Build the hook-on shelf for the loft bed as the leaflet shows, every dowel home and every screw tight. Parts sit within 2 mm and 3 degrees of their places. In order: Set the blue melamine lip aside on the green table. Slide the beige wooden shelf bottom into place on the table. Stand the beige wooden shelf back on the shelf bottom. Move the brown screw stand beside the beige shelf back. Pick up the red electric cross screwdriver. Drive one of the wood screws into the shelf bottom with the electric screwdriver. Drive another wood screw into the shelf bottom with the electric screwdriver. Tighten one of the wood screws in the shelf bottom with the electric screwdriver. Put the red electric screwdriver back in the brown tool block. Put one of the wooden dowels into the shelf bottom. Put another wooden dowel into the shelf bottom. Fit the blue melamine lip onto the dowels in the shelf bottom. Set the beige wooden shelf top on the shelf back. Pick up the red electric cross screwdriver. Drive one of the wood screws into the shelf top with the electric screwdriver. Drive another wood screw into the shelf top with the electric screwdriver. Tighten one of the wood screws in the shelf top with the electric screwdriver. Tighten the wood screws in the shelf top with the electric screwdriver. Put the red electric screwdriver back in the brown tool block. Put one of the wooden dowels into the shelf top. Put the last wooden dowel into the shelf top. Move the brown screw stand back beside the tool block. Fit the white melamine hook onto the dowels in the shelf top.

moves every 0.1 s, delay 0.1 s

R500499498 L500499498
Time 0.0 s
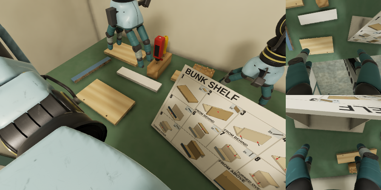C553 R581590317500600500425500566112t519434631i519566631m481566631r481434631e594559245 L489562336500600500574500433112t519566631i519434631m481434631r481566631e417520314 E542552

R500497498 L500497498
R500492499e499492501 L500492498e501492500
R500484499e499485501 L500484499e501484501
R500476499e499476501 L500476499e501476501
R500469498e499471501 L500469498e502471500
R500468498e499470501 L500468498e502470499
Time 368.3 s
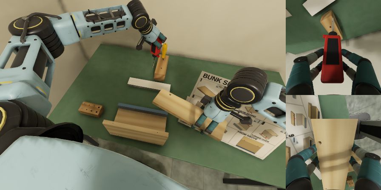C557 R557621297495600504444500417072t519458630i519547631m481546631r481458631e613571240 L516603395541579545427499568035t519524630i519473631m481472631r481523631e430556328 E527556

L469499491501524497500
L466500490501524497500
L465500491502523497500
L468500492502521497500
L474499493502517497500
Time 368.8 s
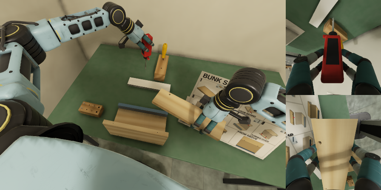C557 R557621297494600504444500417072t519458630i519547631m481546631r481458631e613572240 L504603391557577530454500589034t519524630i519473631m481472631r481523631e417559323 E527556

L483498495
L492498496501505499500
hold
hold
Lt500464482m500553463
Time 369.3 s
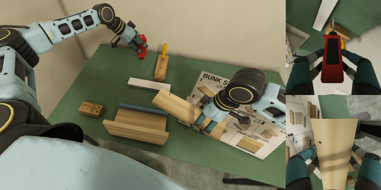C557 R557621297494600504444500417072t519458630i519547631m481546631r481458631e613572240 L498603390562575523465499594034t519524630i519473631m481472631r481523631e412560320 E527556

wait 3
R502498498 L501499497
hold
hold
L501498498
R500499498
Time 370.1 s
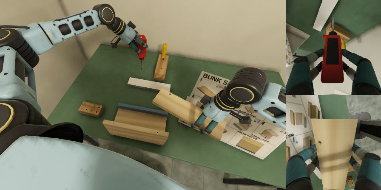C557 R557621297494600504444500417072t519458630i519547631m481546631r481458631e613572240 L498604390562575523465499594035t519524630i519473631m481472631r481523631e412560320 E527556

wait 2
L500498498 B497500503
B487502514
B473503529
R497497495 B459505544
B447505556
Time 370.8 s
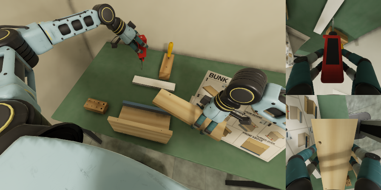C557 R556621296494600503444499417072t519458630i519547631m481546631r481458631e613572238 L498604389562575523465500594035t519524630i519473631m481472631r481523631e412560321 E527556

B439506564
B435505569
B436505569
B440505564
B448505555
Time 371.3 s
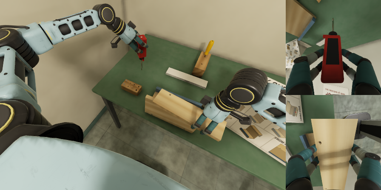C557 R558621297494600504444500417072t519458630i519547631m481546631r481458631e617572240 L499603390562575523465499594034t519524630i519473631m481472631r481523631e417560325 E527556

B459504544
B472502530
B487501515
Lt500465483i500553461m500553462
hold
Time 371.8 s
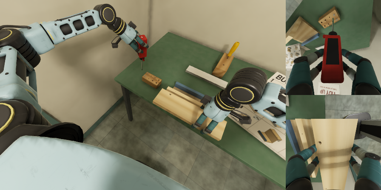C557 R558621298495600504444500417072t519458630i519547631m481546631r481458631e615572241 L500603391562574524465499594034t519524630i519473631m481472631r481523631e414560322 E527556

hold
hold
hold
hold
hold
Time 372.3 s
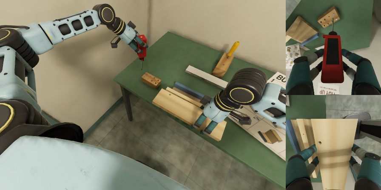C557 R557621297494600504444500417072t519458630i519547631m481546631r481458631e614572240 L499603390562575524465499594034t519524630i519473631m481472631r481523631e412560320 E527556

hold
hold
hold
hold
hold
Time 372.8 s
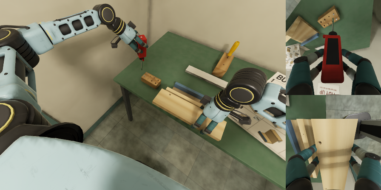C557 R557621297494600504444500417072t519458630i519547631m481546631r481458631e613572240 L499604390562575523465499594034t519524630i519473631m481472631r481523631e412560320 E527556

R501501499 L503507498
R502503499 L505516499
R502506499 L507524498
R502508499 L506525497
R502508499501501501500 L504522496
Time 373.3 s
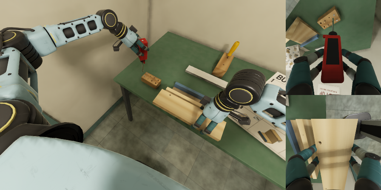C557 R558622297494600504444500417072t519458630i519547631m481546631r481458631e613572240 L500609390562575523465500594034t519524630i519473631m481472631r481523631e413562321 E527556

R502506499 L503517495
R502503499 L502509496
hold
hold
R500499498
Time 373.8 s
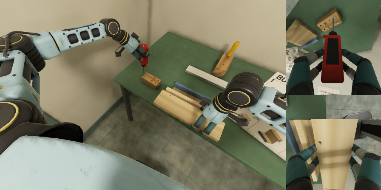C557 R558625298494600504444500417072t519458630i519547631m481546631r481458631e613573239 L501615389562575523465499594034t519524630i519473631m481472631r481523631e414564321 E527556

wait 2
L500499499
L501500501
L502502503500501501500
L503503504
L503504504
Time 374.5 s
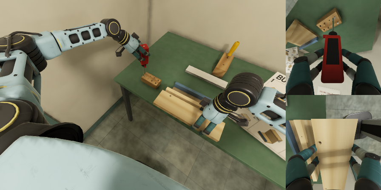C557 R558625298494600504444500417072t519458630i519547631m481546631r481458631e613573239 L502616391562575523466499594034t519524630i519473631m481472631r481523631e415565322 E527556

L503504503t500465484m500552461
L502503502
L500503500
L500503499
L499503498
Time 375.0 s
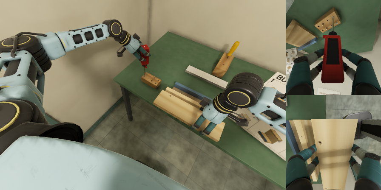C557 R558625298494600504444500417072t519458630i519547631m481546631r481458631e613573239 L502619392562575523466499594034t519524630i519473631m481473630r481523631e417566323 E527556

L500502498
L500502498
L500500498
L500496499
L500490499
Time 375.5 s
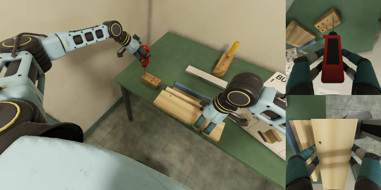C557 R558625298494600504444500417072t519458630i519547631m481546631r481458631e613573239 L502619392562575523466499594034t519524630i519473631m481473630r481523631e417566323 E527556

L500483499
L500476498
L500473497
L500471498
L500472498e501489502
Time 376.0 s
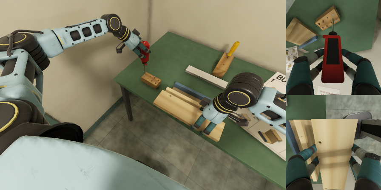C557 R558625298494600504444500417072t519458630i519547631m481546631r481458631e613573239 L502611392562575523466499594034t519524630i519473631m481473630r481523631e416563323 E527556

L500475499
L500480498
L500486498
hold
hold
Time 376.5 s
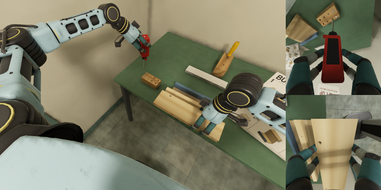C557 R558625298494600504444500417072t519458630i519547631m481546631r481458631e613573239 L502604392562575523466499594034t519524630i519473631m481473630r481523631e416561323 E527556

hold
hold
L500503498
L499509498
L499517498500499500500
L498522498
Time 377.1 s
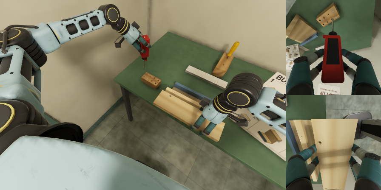C557 R558625298494600504444500417072t519458630i519547631m481546631r481458631e613573239 L502607392562575523466499594034t519524630i519473631m481473630r481523631e416562323 E527556

L498524498
L498522499
L498517499
L499512499
L499508498
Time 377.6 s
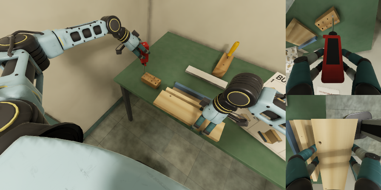C557 R558625298494600504444500417072t519458630i519547631m481546631r481458631e613573239 L502616392562575523465500594034t519524630i519473631m481473630r481523631e416565322 E527556

L500505497
hold
hold
L500499498
hold
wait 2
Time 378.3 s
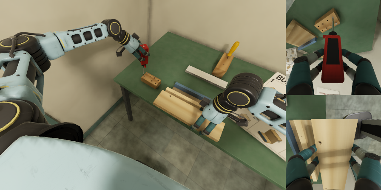C557 R558625298494600504444500417072t519458630i519547631m481546631r481458631e613573239 L502618392562575523465499594034t519524630i519473631m481473630r481523631e416566322 E527556

L501499499
L503500499
hold
hold
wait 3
L501499497
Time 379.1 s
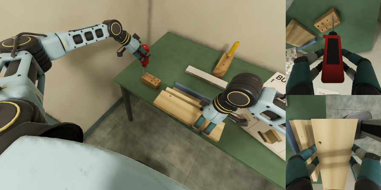C557 R558625298494600504444500417072t519458630i519547631m481546631r481458631e613573239 L502618392562575523465499594034t519524630i519473631m481473630r481523631e417566323 E527556

L501500498
L501501498
L500502498
L500502498
L500502497
hold
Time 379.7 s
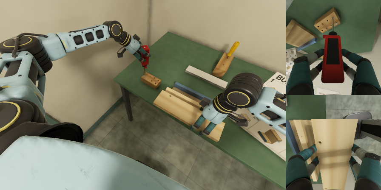C557 R558625298494600504444500417072t519458630i519547631m481546631r481458631e613573239 L503620392562575523465499594034t519524630i519473631m481473630r481523631e417566323 E527556

L500497498
L500493499
L500487499
L500481498
L500477497
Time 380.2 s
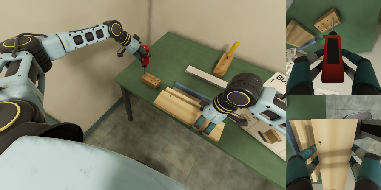C557 R558625298494600504444500417072t519458630i519547631m481546631r481458631e613573239 L503618392561575523465499594034t519524630i519473631m481473630r481523631e417565322 E527556

L500475497e499490501
L500473498t500465484m500552460
L500472499
L500474499
L500478499
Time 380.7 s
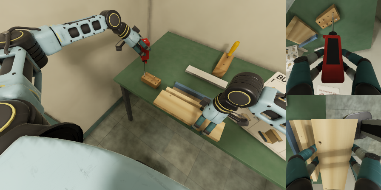C557 R558624298494600504444500417072t519458630i519547631m481546631r481458631e613573239 L502608392561575523465499594034t519524630i519473631m481473630r481523631e416562323 E527556

L500485498
hold
hold
hold
L505492491
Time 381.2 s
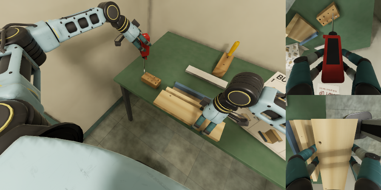C557 R558624298494600504444500417072t519458630i519547631m481546631r481458631e613573239 L502603392562575523465499594034t519524630i519473631m481473630r481523631e416560323 E527556

L512485482
L520474470
L526468460
L529464455
L531464452e502486502
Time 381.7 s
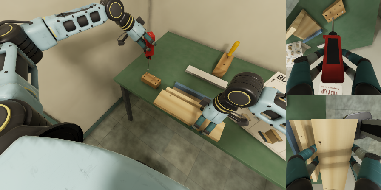C557 R558624298494600504444500417072t519458630i519547631m481546631r481458631e613573239 L510594381561575524465499594034t519524630i519473631m481473630r481523631e414557322 E527556

L531464452500500500500
L532465452
L532466453
L533466454
L533466454e521484509
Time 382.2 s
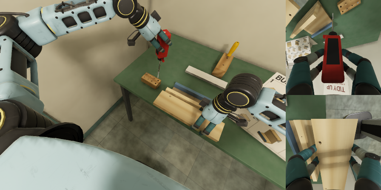C557 R558626298494600504444500417072t519458630i519547631m481546631r481458631e613574239 L522582364561575524465499593034t519524630i519473631m481473630r481523631e416554323 E527556

L531467454
L530466455
L529466456
L526470461
L521476467
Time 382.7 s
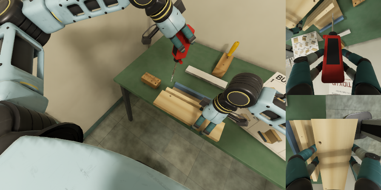C557 R558625298494600504444500417072t519458630i519547631m481546631r481458631e613573239 L535568346561576524465499593034t519524630i519473631m481473630r481524631e426546327 E527556

L513484479
hold
hold
hold
hold
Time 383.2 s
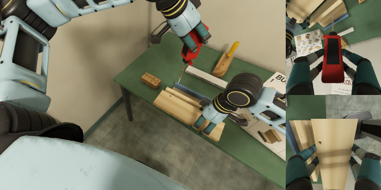C557 R558625298494600504444500417072t519458630i519547631m481546631r481458631e613573239 L539563339561575524465499594034t519524630i519473631m481473630r481524631e432543328 E527556

L499499498501500500500
hold
hold
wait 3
L499498499
hold
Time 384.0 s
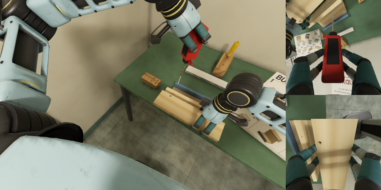C557 R558625298494600504444500417072t519458630i519547631m481546631r481458631e613573239 L539563339561575524465498594034t519524630i519473631m481473630r481524631e431543328 E527556

hold
R502500502 L499501499
R504502507 L499503500
R508504513 L499506500
R512505517500499501500 L499508500
R514506519 L498509499
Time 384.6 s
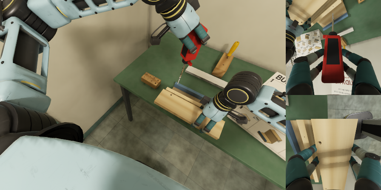C557 R560626301494600504444500417072t519458630i519547631m481546631r481458631e613574240 L539565340561575524465498594034t519524630i519473631m481473630r481524631e431543328 E527556

R514506519 L498510499e497502499
R513506518500500500500 L498510499
R511506515 L498509500
R509505511 L498509500
R506505507 L499509500
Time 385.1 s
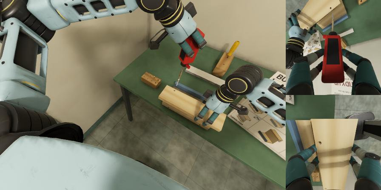C557 R566629308493600503444498417072t519458630i519547631m481546631r481458631e611574243 L539569340561575524465498594034t519524630i519473631m481473630r481524631e430544328 E527556

R504504504 L499508500
R502502503 L499506499499500500500
L499504499
hold
R499499499
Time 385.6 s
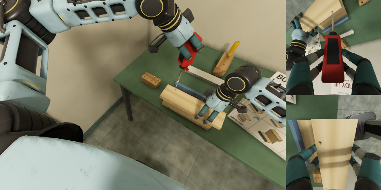C557 R567630311493600503444499417072t519458630i519547631m481546631r481458631e610575243 L539572341561576524465499594034t519524630i519474631m481473630r481524631e429546328 E527556

hold
L499498498
hold
hold
hold
hold
R499498499
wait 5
R500499499
R499500499
hold
hold
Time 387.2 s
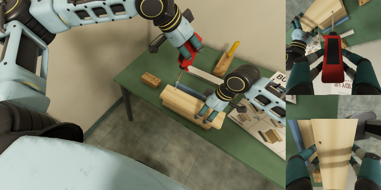C557 R567631311493600503444499417072t519458630i519547631m481546631r481458631e610575244 L539572341561576524465499594034t519524630i519474631m481473630r481524631e429546328 E527556

R500499499
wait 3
R500498498
R500497499
R500496498 Li501553462m501551459r501450462
R500497498500501500500
hold
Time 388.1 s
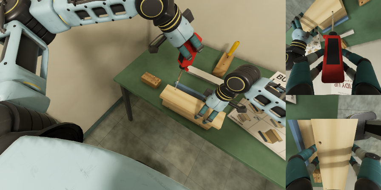C557 R567631311493600503444499417072t519458630i519547631m481546631r481458631e610575244 L539572341561576523465499594034t519524630i519474631m481473630r481524631e429546328 E527556

hold
hold
R500500499501500501500
hold
R500500498
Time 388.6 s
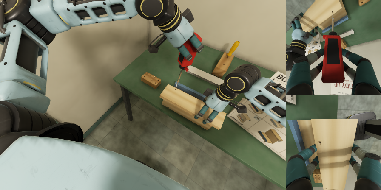C557 R567631311493600503444499417072t519458630i519547631m481546631r481458631e610575244 L539572341561576523465499594034t519524631i519474631m481473630r481524631e429546328 E527556

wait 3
R499499499
Rt500542489i500438475m500439475r500557472
hold
R499498499
hold
hold
L499500498
L500502498
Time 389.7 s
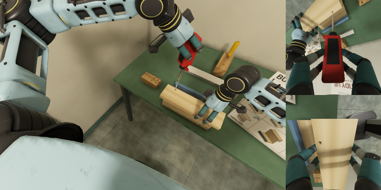C557 R567631311493600503444499417072t519459630i519547631m481547631r481458631e610575243 L539572341561576524465499594034t519524631i519474631m481473630r481524631e429546328 E527556

L501504497
L501505497501500500500
L501506497
L500507497
L500508498
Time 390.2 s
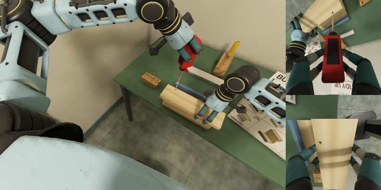C557 R567631311493600503444499417072t519459630i519547631m481547631r481458631e610575243 L539574340561575524465499594034t519524631i519474631m481473630r481524631e430546328 E527556

L500508498
L499507499
L499506498
L499505498
L499505498
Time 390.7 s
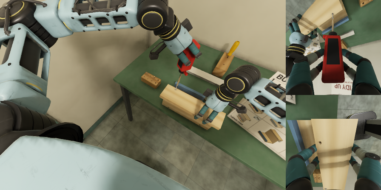C557 R567631311493600503444499417072t519459630i519547631m481547631r481458631e610575243 L539578340561575524465499594034t519524631i519474631m481473630r481524631e429548328 E527556

L499504498
L499504498
L500503499
L500503499
L501503499
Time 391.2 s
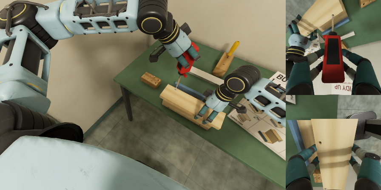C557 R567631311493600503444499417072t519459630i519547631m481546631r481458631e610575243 L539581340561575524465499594034t519524631i519474631m481473630r481524631e429549328 E527556

L500503498
L501504498
L501505499
L501506500
L501506500
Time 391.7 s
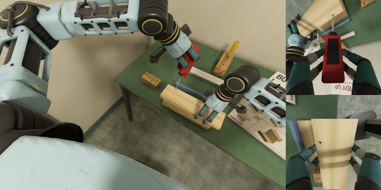C557 R567631311493600503443499418072t519458630i519547631m481547631r481458631e610575244 L540581340561575524465498594034t519524631i519474631m481473630r481524631e430549329 E527556

hold
hold
hold
hold
hold
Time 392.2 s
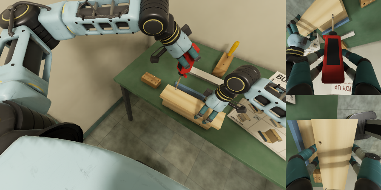C557 R567631311493600503443499418072t519459630i519547631m481547631r481458631e610575244 L540581341561575524465498594034t519524631i519474631m481473630r481524631e430549329 E527556

hold
Li501552462m501551460r501449462
hold
hold
hold
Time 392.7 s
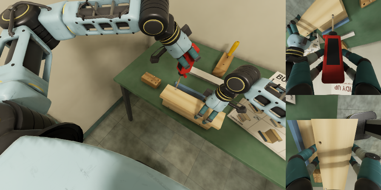C557 R567631311493600503444499417072t519459630i519547631m481547631r481458631e610575244 L540582341561575524465498593034t519524631i519474631m481473630r481524631e430549329 E527556

hold
hold
hold
hold
hold
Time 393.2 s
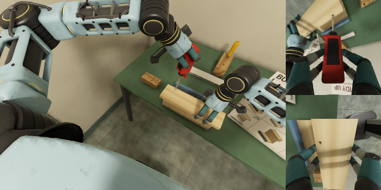C557 R567631311493600503444499417072t519459630i519547631m481547631r481458631e610575244 L540582341561576524464498593034t519524631i519474631m481473630r481524631e430549329 E527556

hold
hold
hold
Li501552462m501551460r501449462
Li501552462m501551460r501449462
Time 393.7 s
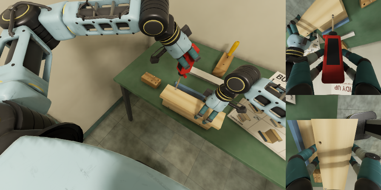C557 R567631311493600503444499417072t519459630i519547631m481547631r481458631e610575244 L540582341561576524464498593034t519524631i519474631m481473630r481524631e430549329 E527556

Li501552462m501551460r501449462
L500502499i501552462m501551460r501449462
L499501499i501552462m501551460r501449462
Li501552462m501551460r501449462
L499499499i501552462m501551460r501449462
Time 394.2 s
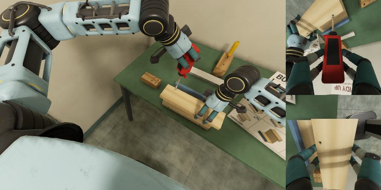C557 R567631311493600503444499417072t519459630i519547631m481547631r481458631e610575244 L540582341561576524464498593034t519524631i519474631m481473630r481524631e430549329 E527556

L499498498i501552462m501551460r501449462
L499497498i501552462m501551460r501449462
L498497498i501552462m501551460r501449462
L498495498i501552462m501551460r501449462
L498491498i501552463m501551460r501449462
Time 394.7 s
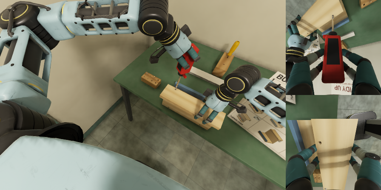C557 R567631311493600503444499417072t519459630i519547631m481547631r481458631e610575243 L539582340561576524465499594034t519524631i519474631m481473630r481524631e429549328 E527556

L499485498i501552463m501551460r501449462
L499479498i501552463m501551460r501449462
L499474498i501552462m501551460r501449462e503489500
L499474498i501552462m501551460r501449462
L500478498i501552463m501551460r501449462
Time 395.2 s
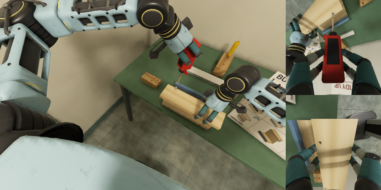C557 R567631311493600503444499417072t519459630i519547631m481547631r481458631e610575243 L539575340561575524465499594034t519524631i519474631m481473630r481524631e430546328 E527556

L500487498i501552463m501551460r501449462
Li501552463m501551460r501449462
L499497499i501552463m501551460r501449462
Li501552463m501551460r501449462
Li501552463m501551460r501449462
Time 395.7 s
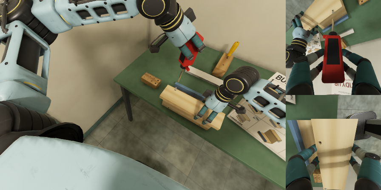C557 R567632311493600503444499417072t519459630i519547631m481547631r481458631e610575243 L539571340561575524465499594034t519524631i519474631m481473630r481524631e430546328 E527556

Rt500540490i500440478m500441478r500555475 Li501552463m501551460r501449462
R500499499500500500500t500520498i500468496m500468496r500530494 L496502504i501552463m501551460r501449462
Rt500499500i500501500m500501500r500499500 L490508513i501552463m501551460r501449462
Rt500498500i500502500m500502500r500498500 L482517527i501552463m501551460r501449462
R499499499t500496500i500504500m500504500r500496500 L474525538i501552463m501551460r501449462
Rt500487500i500510500m500511500r500489500 L469529546i501552463m501551460r501449462
